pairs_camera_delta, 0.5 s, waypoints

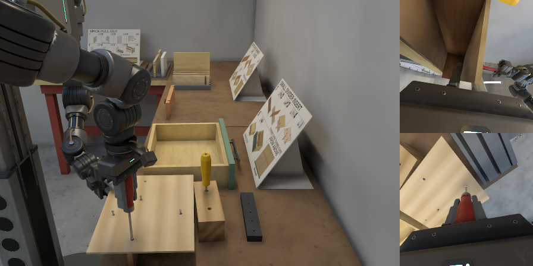R -166 151 766, 0 91 41, -44 37 -82, 27. L -245 176 996, 67 31 -68, 0 -91 -42, 22. Base. Camera 1469, 0 -91 -42

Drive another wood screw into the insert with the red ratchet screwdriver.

R: position x=+2 y=+8 z=+4 rotation rx=+0.4 ry=+65.1 rz=+29.6 grip=-27 | L: position x=+1 y=+2 z=-1 rotation rx=-0.3 ry=-0.8 rz=-0.3 | base forward=+0 left=+0 turn_left=+0.0
